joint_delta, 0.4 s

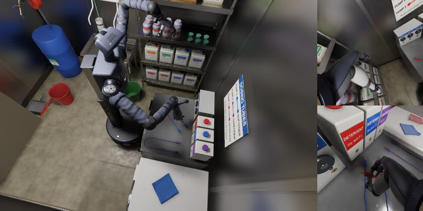R joints 76 37 -99 91 47 -83 158, 610 -220 72, 37 25 -90, 11 -97 -23, 2, tips 18 34 106, 18 57 108, 6 45 62, -10 43 55, -22 42 51. L joints -7 127 43 110 113 -75 43, 442 270 524, 0 0 -100, -100 0 0, 96, tips 15 12 123, 21 -106 124, 4 -106 125, -13 -107 122, -28 -104 102. Torso joints 779. Base. Camera 368 -807 1303, 2 49 -87, 100 1 4

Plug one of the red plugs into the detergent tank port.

R471488528353538525524498t502512494i503486492m500500501r500500501l500500500 L501499500501500500500500 B500500500
